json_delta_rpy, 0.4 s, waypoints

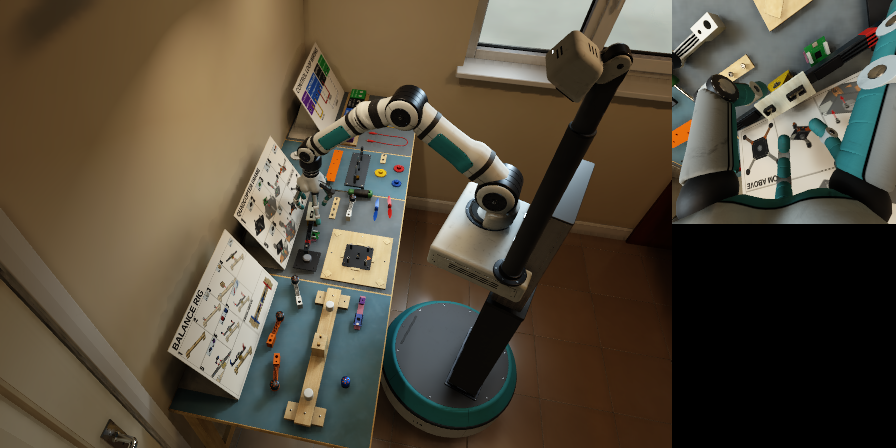R 673 68 114, 0 0 -100, 90 44 0, 70, tips 0 -43 147, 117 -38 125, 25 34 147, -25 35 147, -112 -36 129. Base. Camera -18 1058 1378, 33 -56 -76, -86 -52 1

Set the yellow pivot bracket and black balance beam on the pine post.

{"arm": {"position": {"x": 2.2, "y": 0.2, "z": -54.4}, "rotation": {"roll": -0.1, "pitch": -0.2, "yaw": 0.0}, "grip": 0.45, "index": {"index_x": 0.4, "index_y": 0.4, "index_z": -0.2}, "middle": {"middle_x": -0.5, "middle_y": 0.2, "middle_z": -0.1}, "ring": {"ring_x": -0.1, "ring_y": 0.0, "ring_z": -0.1}, "little": {"little_x": 0.0, "little_y": 0.1, "little_z": 0.1}}}
